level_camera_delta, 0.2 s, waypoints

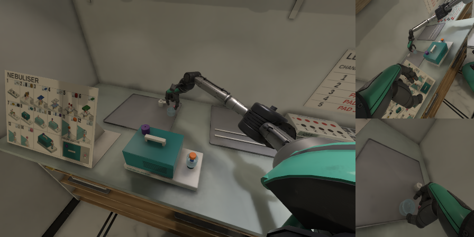R -7 420 629, -1 100 0, -71 0 70, 27, tips 15 18 124, 15 76 125, 7 44 74, -10 40 66, -21 39 60. L -390 130 192, 0 100 -2, -66 -1 -75, 38, tips 15 -20 124, 24 -73 125, 6 -73 125, -10 -40 66, -22 -39 59. Base. Head -31 33. Camera 1308, 4 63 77, 100 -6 0

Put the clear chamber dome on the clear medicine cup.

R497520503500500500514t500491500i501510500m499500500r500500499l500500500 L500500500500500500501t501500500i500500500r500500500l500500499 B500500500
